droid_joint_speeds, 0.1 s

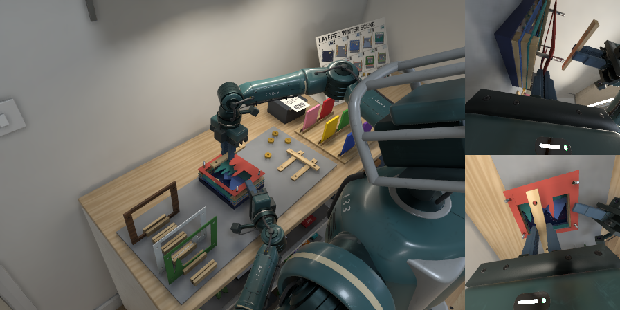R joints 101 17 -104 74 -77 82 -33, 537 -68 951, 0 1 -100, -100 4 0, 17. L joints 19 19 -66 109 -50 -40 -15, 447 -69 876, 86 -51 -5, 6 0 100, 1. Torso joints 365. Base. Camera 9 515 1694, 48 -55 -69, -73 -68 3

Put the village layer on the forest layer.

[0.00, 0.00, 0.00, 0.00, 0.00, 0.00, 0.00, 1.00, 0.00, 0.00, 0.00, 0.00, 0.00, 0.00, 0.00, 0.91, 0.000, 0.000, 0.000, 0.00]
